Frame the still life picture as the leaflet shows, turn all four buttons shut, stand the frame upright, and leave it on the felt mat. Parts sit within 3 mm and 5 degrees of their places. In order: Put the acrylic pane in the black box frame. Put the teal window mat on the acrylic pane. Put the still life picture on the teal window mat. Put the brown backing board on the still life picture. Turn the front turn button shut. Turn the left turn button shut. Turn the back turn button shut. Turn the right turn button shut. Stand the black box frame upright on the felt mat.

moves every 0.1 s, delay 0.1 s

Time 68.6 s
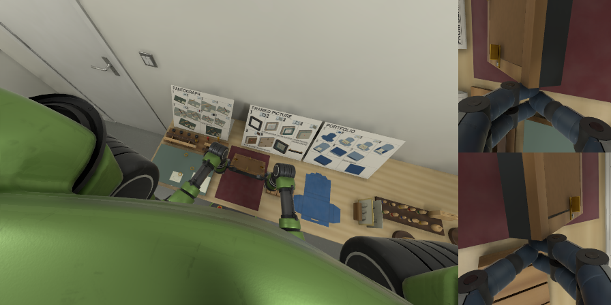C566 R551729310499592539530463588000t500495645i512502646m488504646e551656217 L492729329525592531471538412000t500504645i512496645m488495646e439656254

R514479549 L518478547
R514484547 L517483545
R513489543t500501499 L516489541
R510493537 L514493535
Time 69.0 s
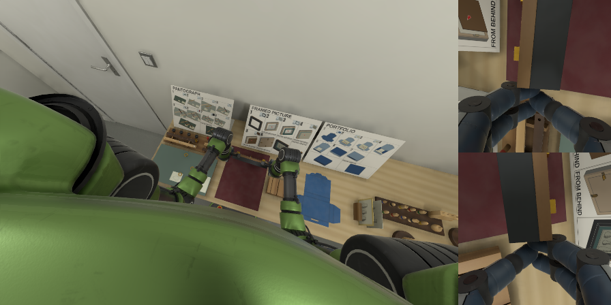C566 R556722325499592539530463588000t500495645i512502645m488504646e552658231 L497721345525592531471538412000t500504645i512496646m488495646e447658266

R508496531 L512497530
R506498525 L510499523
R505499519 L508499518
R503500514 L507499512
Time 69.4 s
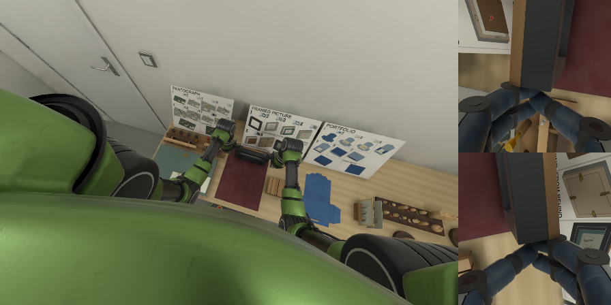C567 R559721335499592539530463588000t500494644i512502645m488504646e553657242 L501721355525592531471537412000t500504645i512496646m488495646e452657275

R501500509 L505499508i500500499
Li500500499
Li500500499
L502499499i500501500
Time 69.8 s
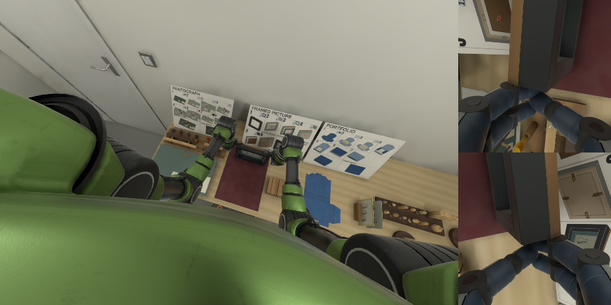C566 R560721338499592539530463588000t500494644i512502645m488504646e554656246 L502721358525592531471537412000t500504645i512496645m488495646e454656279

hold
Ri500500501
L502499499
L502499498
R497500498 L501499497
R497500497 L501499496
R496500497 L501499495
R499499497 L499499496500501500500i500501500
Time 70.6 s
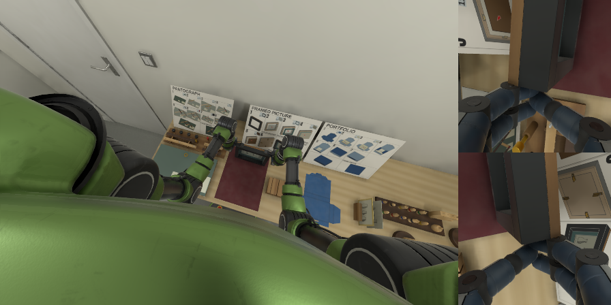C566 R560721338499592539530463588000t500494644i512502646m488504646e554656246 L502721358525592531471538412000t500504645i512496646m488495646e454657279

R503499496 L496499499i500501500
R507497493501500499500 L490497499i500501500
R511494486503500498500 L483494497502501499500
R514488476506500498500t500495502i500506502m500505502 L474488491505501498500t500506502i500495502m500495502
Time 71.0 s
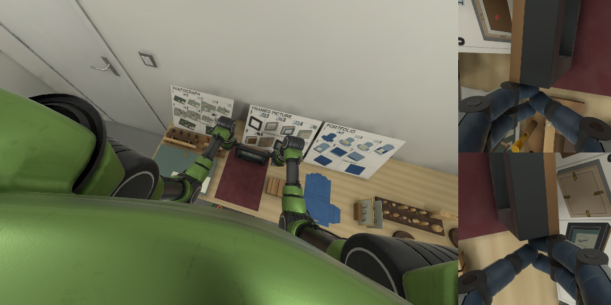C566 R561721337499592540530462588000t500494644i512503646m488504646e554657245 L501721357525592531470538412000t500504645i512495646m488495646e453657278

R517482464508500497500t500472507i500528507m500527507 L465482483508500497500t500529507i500471507m500471507
R517477457510500496500t500443505i500554505m500551506 L459477477510500497500t500559505i500444504m500446505
R517476454511500496500t500439500i500556501m500558501 L458475475511500497500t500557501i500441499m500441499
R515479460510500496500t500455495i500543496m500543496 L463478478510500497500t500543495i500457495m500456495
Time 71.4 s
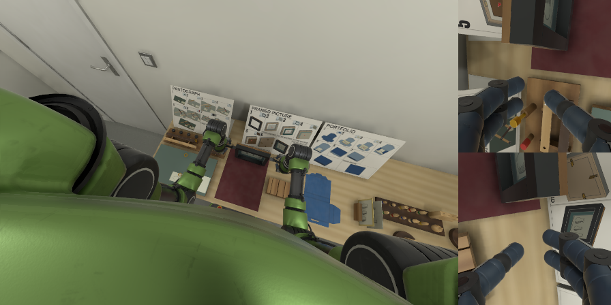C567 R567715326501588547528454584038t500470651i512526653m488525653e552658230 L490715353528588537471545416040t500529652i512472653m488472653e447658266

R512484470507500497500t500477494i500528493m500528493 L472484484508500498500t500524494i500476494m500475494
R508490482504500498500m500514495 L482490490505500499500t500512496
R504495492502500499500 Li500495498m500495498
R502499497
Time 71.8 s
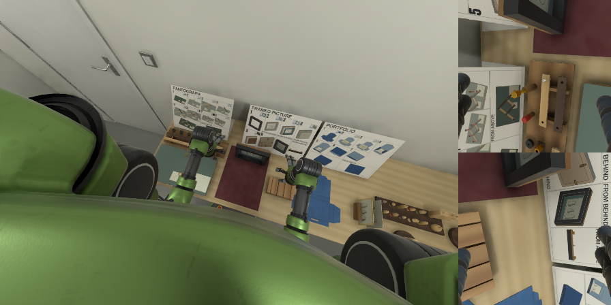C566 R572709316504583556527445579126t500426646i512571648m488570648e547656218 L479709348531583546472554421126t500573647i512428648m488428648e444657254

hold
hold
hold
hold
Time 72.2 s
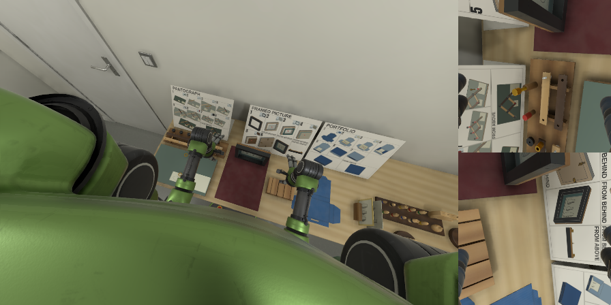C566 R572709315504583556526445579126t500425646i512574647m488573647e547656216 L479708347531583547472555421126t500575646i512426647m488426647e443656252

hold
L499499499
R499499499
hold
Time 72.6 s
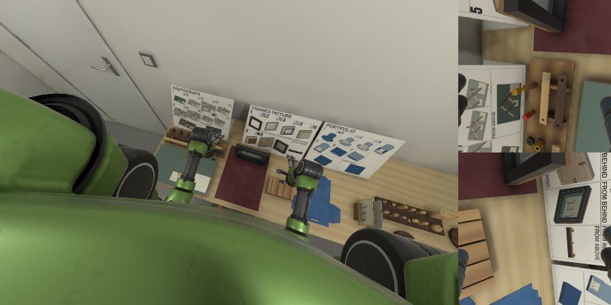C566 R572709315504583556526445579126t500425646i512574647m488573647e547656216 L479708347531583547472555421126t500575646i512426647m488426647e443656252

hold
R500500498
hold
hold
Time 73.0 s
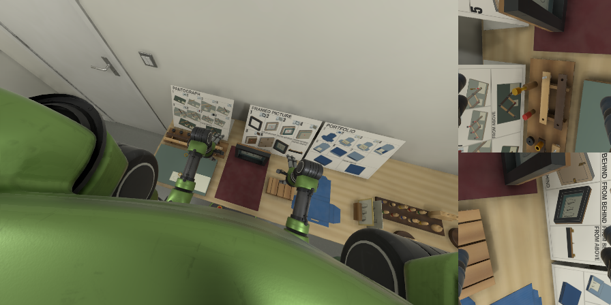C566 R572709315504583556526445579126t500425646i512574647m488573647e547656216 L478708347531583547472555421126t500575646i512426647m488426647e443656252

hold
hold
hold
hold
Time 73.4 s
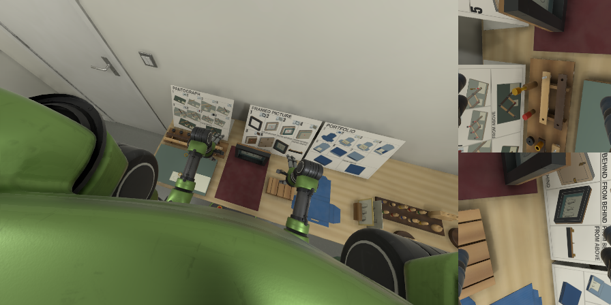C566 R572709315504583556526445579126t500425646i512574647m488573647e547656216 L478708347531583547472555421126t500575646i512426647m488426647e443656252

done
